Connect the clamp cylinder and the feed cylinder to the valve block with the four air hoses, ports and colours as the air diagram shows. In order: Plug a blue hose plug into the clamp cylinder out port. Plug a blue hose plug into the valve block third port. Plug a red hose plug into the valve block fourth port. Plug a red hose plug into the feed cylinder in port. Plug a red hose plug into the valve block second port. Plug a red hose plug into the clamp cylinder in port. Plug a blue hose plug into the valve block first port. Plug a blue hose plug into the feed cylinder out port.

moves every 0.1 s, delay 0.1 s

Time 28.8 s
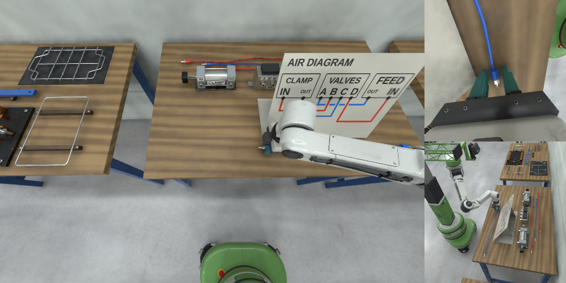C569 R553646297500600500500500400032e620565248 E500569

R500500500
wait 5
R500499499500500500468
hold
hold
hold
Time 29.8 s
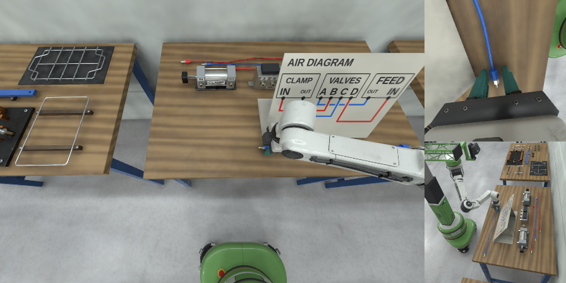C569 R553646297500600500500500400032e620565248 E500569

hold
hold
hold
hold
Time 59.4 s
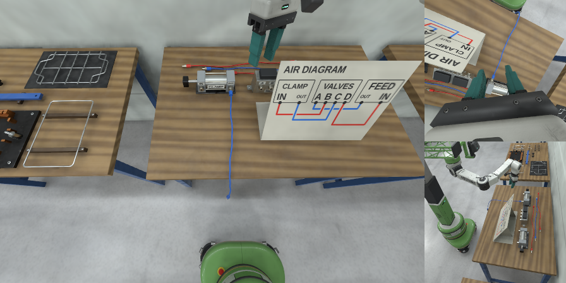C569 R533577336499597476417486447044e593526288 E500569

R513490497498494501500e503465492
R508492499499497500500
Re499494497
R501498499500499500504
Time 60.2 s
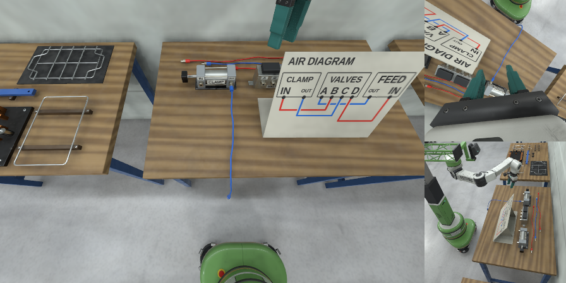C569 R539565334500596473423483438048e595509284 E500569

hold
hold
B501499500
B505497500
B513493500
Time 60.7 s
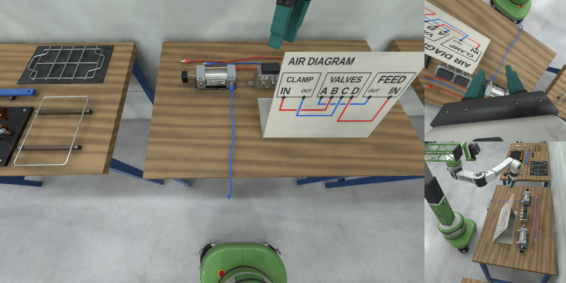C569 R539565334500596473423483438045e595509285 E500569

B520489500
B525487500
B528485500
B529484500
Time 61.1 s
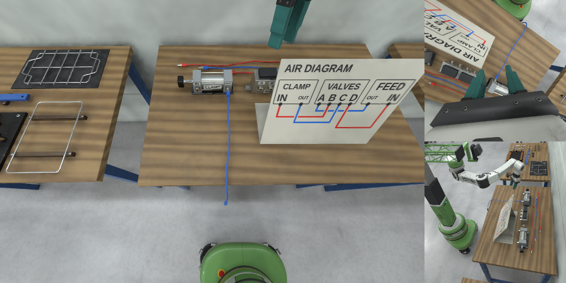C569 R539565334500596473423483438045e595509285 E500569

B528485499
B524487499
B517490500
B510494500
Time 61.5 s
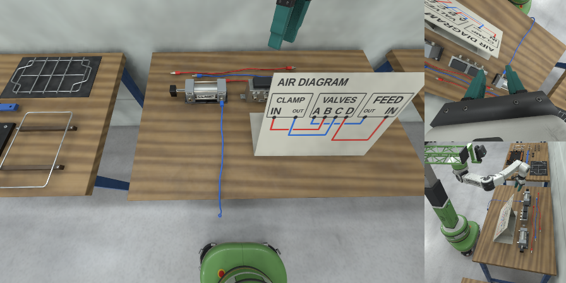C569 R539565334500596473423483438045e595509284 E500569

hold
hold
hold
hold
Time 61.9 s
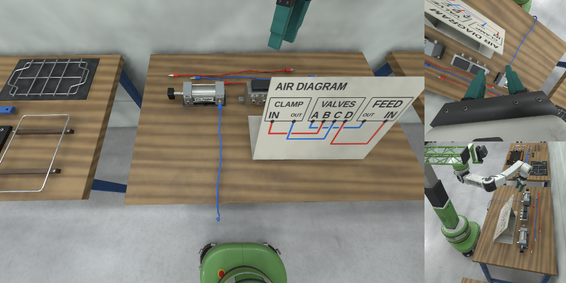C569 R539565334500596473423483438045e595509285 E500569

hold
hold
R502499500500499500500
R505499500499497501500
R509500499498495502500e504499497
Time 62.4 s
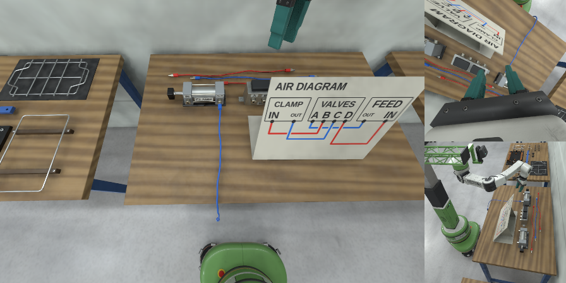C569 R539565334500596473424483438045e595509284 E500569

R512500499498492503500e506496496
R517499499497489504500e507494494
R521500499496487505500e508497494
R525501498496486506500e508497493
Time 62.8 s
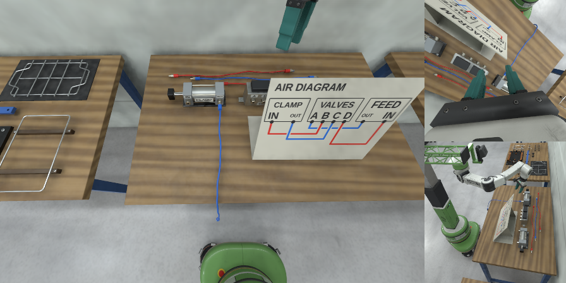C569 R544565334499595470432478430045e597508283 E500569

R526500497496486506500e508494492
R527499497496486506500
R527498497496486505500e507495494
R528501497496486505500e505493495
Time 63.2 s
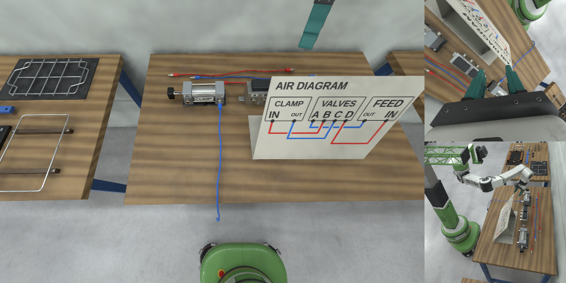C569 R555564333498593464450468420045e601506280 E500569

R528501498496486505500e505495495
R529501498496486506500e504498496
R529500499496486506500e502495497
R531501498496486505500e500491497
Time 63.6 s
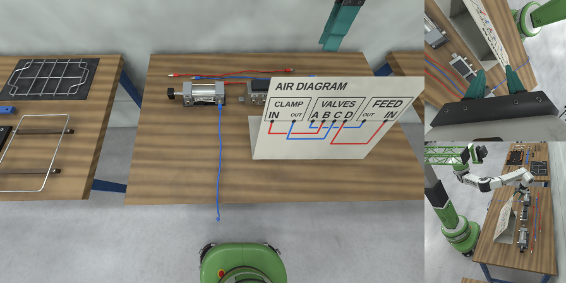C569 R567565331498591458470460414045e603504278 E500569

R531503497496487505500e502493497
R531509492496489505500
R531514489496491504500e511504493
R526516489497493503500e508500493
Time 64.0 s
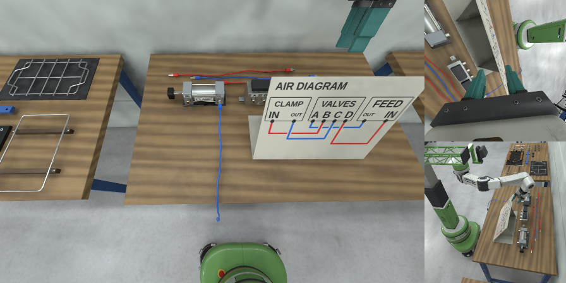C569 R580566330499588453490453412045e605503276 E500569

R519513491498494502500
R512510493499496502500
R508506496
R504502498
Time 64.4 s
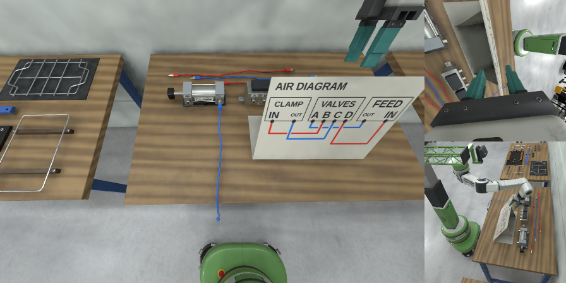C569 R589572326500586450499450414045e608504273 E500569

hold
hold
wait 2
R500502499
R500504497500500500496
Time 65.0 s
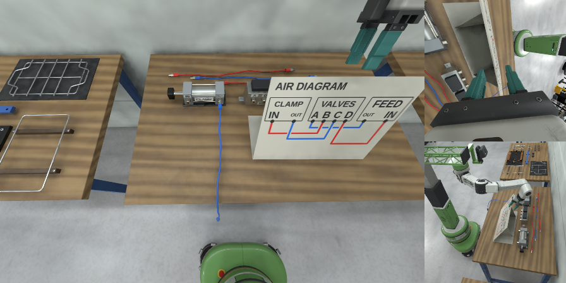C569 R590573325500586450500450414045e609505273 E500569

R500508495e502500498
R500511493500499500491
R500516490
R500521487500500500493
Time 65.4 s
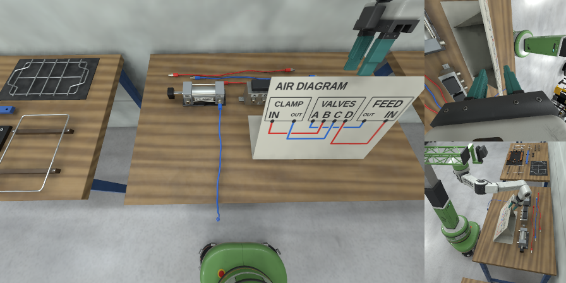C569 R590577323500587450500450413036e610505272 E500569

R500522486
R499521487500500500496e507507495
R499519489
R499515491
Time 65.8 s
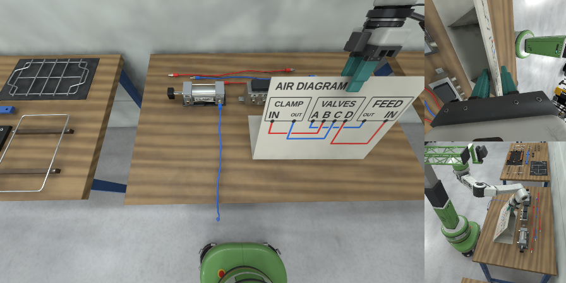C569 R589586318500586450500450414026e614509269 E500569

R500509494
R500505497
R500503498
R500501499
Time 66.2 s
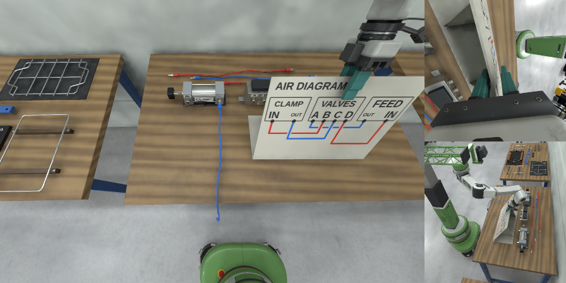C569 R589590315500586450500450414026e615511268 E500569

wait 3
R500500500500500500473
R501500500
hold
hold
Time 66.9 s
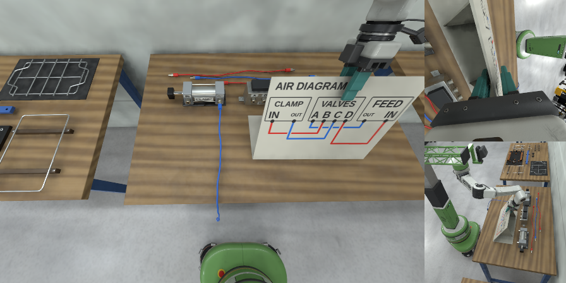C569 R589590315500586450500450414024e615511268 E500569

hold
hold
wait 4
R500499499
R500498499
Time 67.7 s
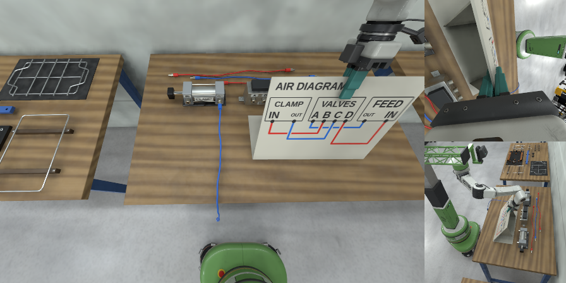C569 R589590315500586450500450414007e615511268 E500569

hold
R500497500
hold
R500497500
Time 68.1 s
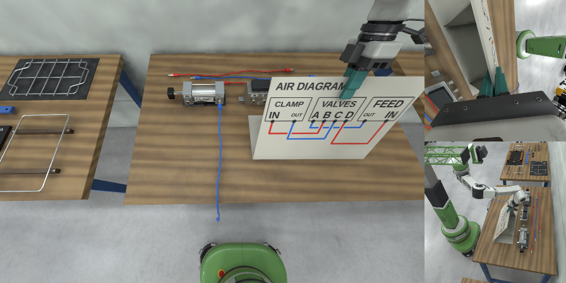C569 R589590315500587450500450413007e616511268 E500569

hold
R500498500
R500498500
R500497500
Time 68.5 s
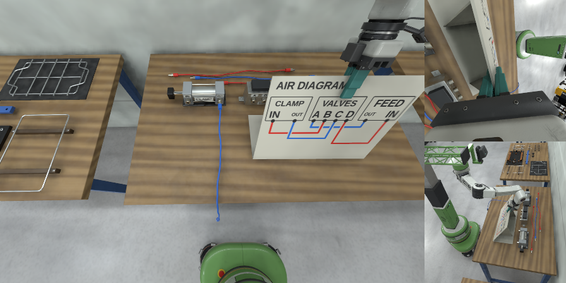C569 R590589315500587450500450413007e616510268 E500569

R500497500
R500497500
R500497500499501500500
R500496500
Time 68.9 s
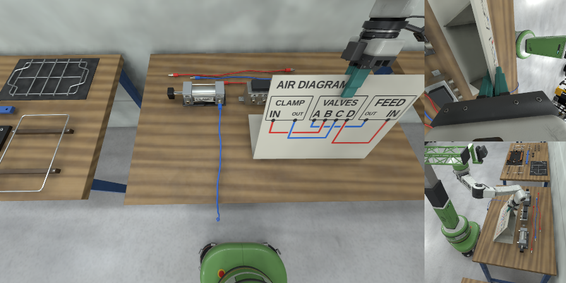C569 R590589315500587450500450413007e616510267 E500569

hold
R501497500
R501497499
R500496499
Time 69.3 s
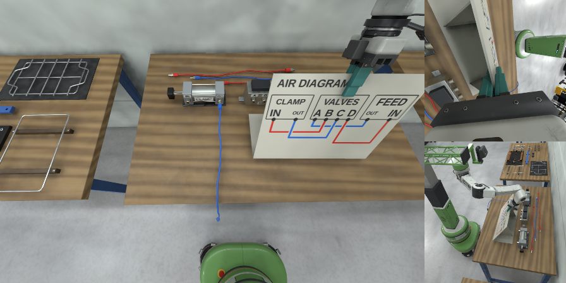C569 R590588315500586450499450414007e615510268 E500569

hold
R500498500
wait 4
R500499499
R500499497
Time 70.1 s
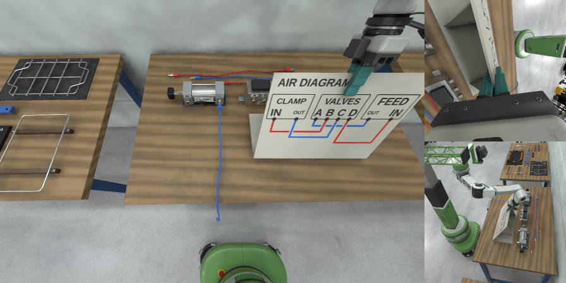C569 R590587315500586450499450414007e616509267 E500569

R501499494e502495497
R502499491
R503499487
R503499485
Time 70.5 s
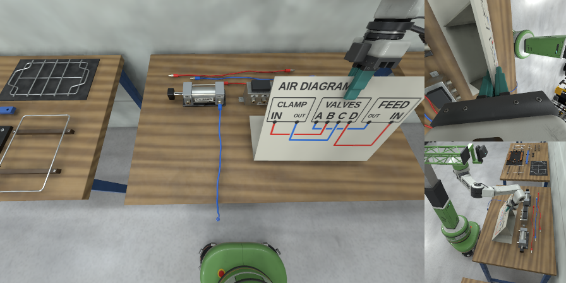C569 R590588313500586450499450414007e617509266 E500569

R503499483
R503499482
R504499481e508494486
R504499481
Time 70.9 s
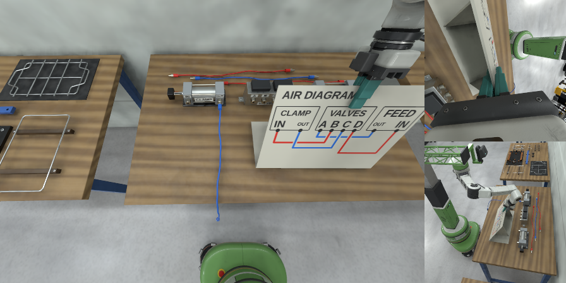C569 R592588305500586450499450414007e621507260 E500569

R504499480
R504499480
R504499481e507494487
R503499481
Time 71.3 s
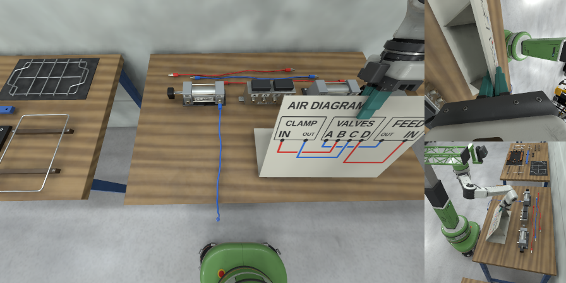C569 R593588297500586450499450414007e624505254 E500569

R504499481
R504499481499500500500
R504498481e505493486
R504498481
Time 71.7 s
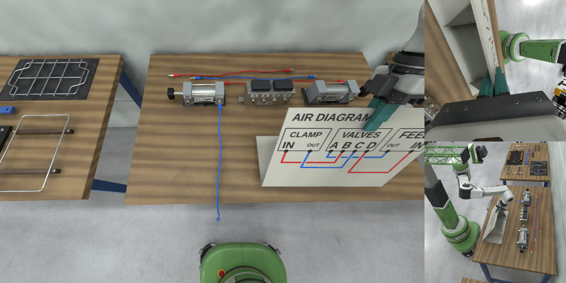C569 R595588289500586449499449414007e627503248 E500569

R504499483
R503500485
R502502488
R502503491
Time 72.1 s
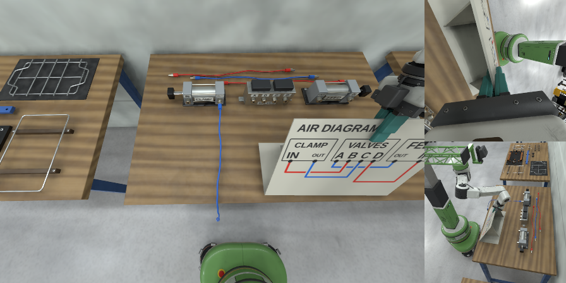C569 R596588282500586449499449414007e629501242 E500569

R501503494
hold
R500500499
hold
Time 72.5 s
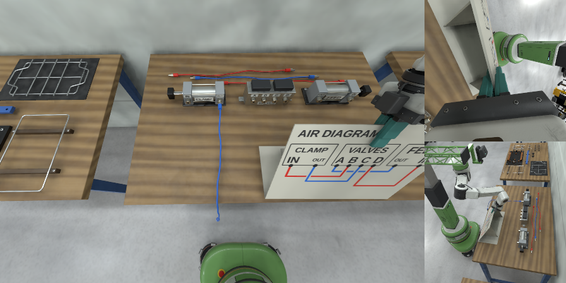C569 R597589280500586449499449414007e630501240 E500569

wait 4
R501500500
R501500499
R501500499
R500500499
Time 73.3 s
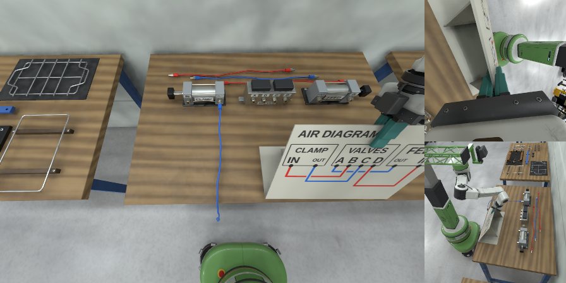C569 R597590280500586449499449414007e631502240 E500569

R500500500
R500500500
R500500500
hold
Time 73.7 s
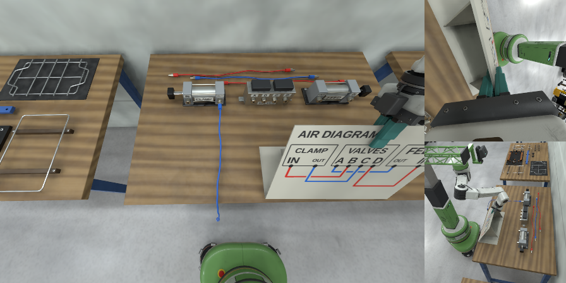C569 R597590280500586449499449414007e631502240 E500569

R499500500
R499501499
hold
R500499500
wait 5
R500500499500499500533
hold
hold
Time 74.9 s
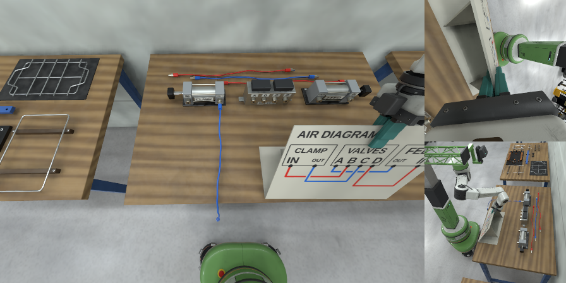C569 R597591280500586449500449414007e631502240 E500569

R500500500500500500500
hold
hold
hold
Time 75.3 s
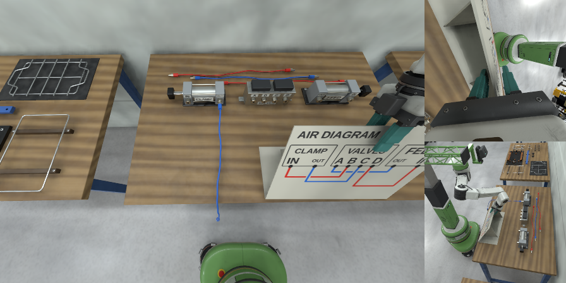C569 R597591280500586449500449414037e631502240 E500569

hold
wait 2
R500497501
R500495502
R499490505
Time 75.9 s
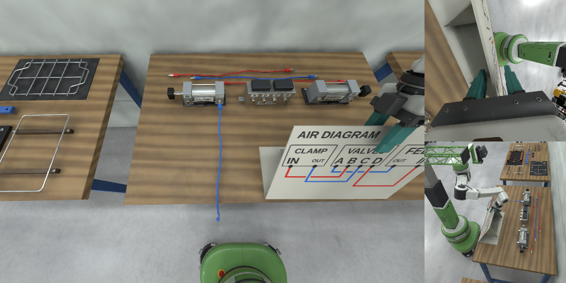C569 R597590280500586449500449414040e631502240 E500569

R499486508
R500481511
R501478513
R500475514
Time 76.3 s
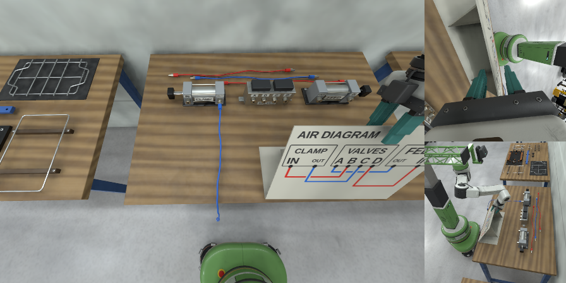C569 R597584284500586449500449414040e629500241 E500569

R499476514e493487507
R500479512
R501484509
R500490505
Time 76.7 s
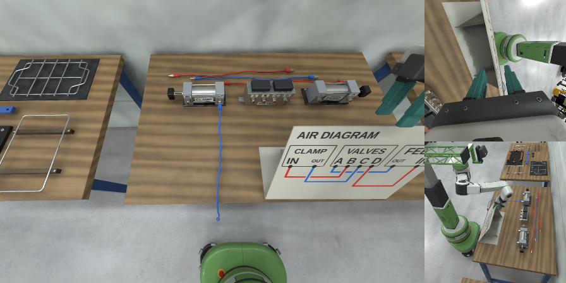C569 R597575290500586449500449414040e627496244 E500569

R500494503
R500497501
hold
hold
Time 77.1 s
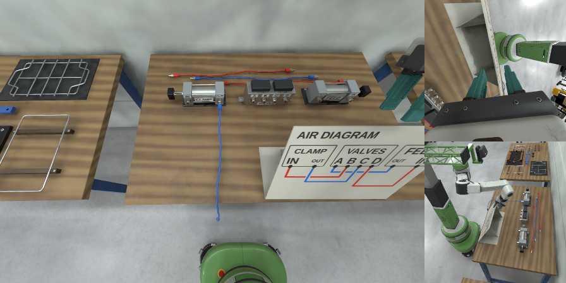C569 R597573291500586449500449414040e626495244 E500569

R500500500
hold
B497500500
B488500500
B476500500
B464500500
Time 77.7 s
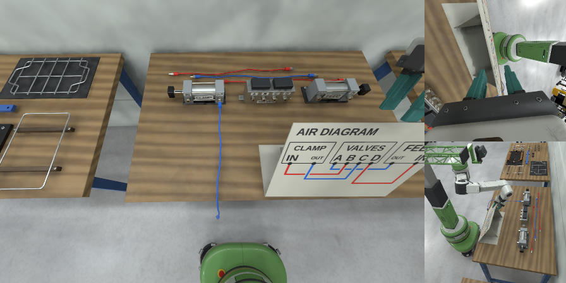C569 R597573291500586449500449414040e626494246 E500569

B454500500
B446500499
B441500499
B439500500
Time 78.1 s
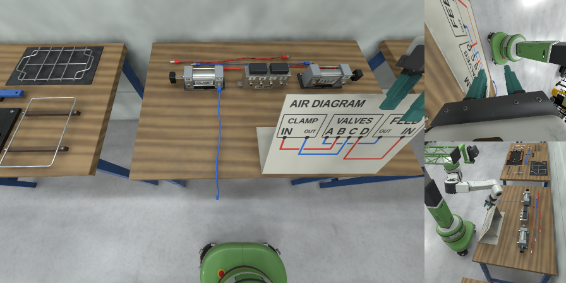C569 R597573291500586449500449414040e626495248 E500569

B439500500
B443500499
B450500499
B459500500
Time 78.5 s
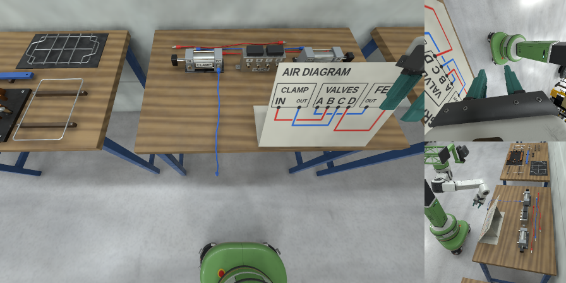C569 R597573291500586449500449414040e626495247 E500569

B470500500
B482500500
hold
hold
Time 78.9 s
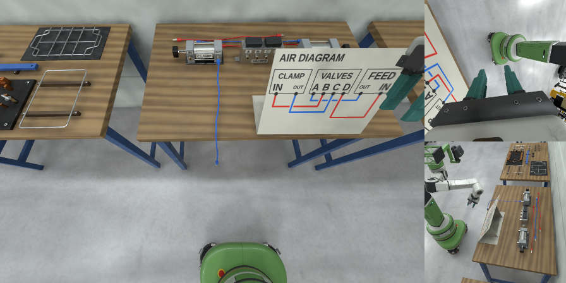C569 R597573291500586450500450414040e626495245 E500569

hold
hold
hold
hold
R498502498500501501500 B500500500
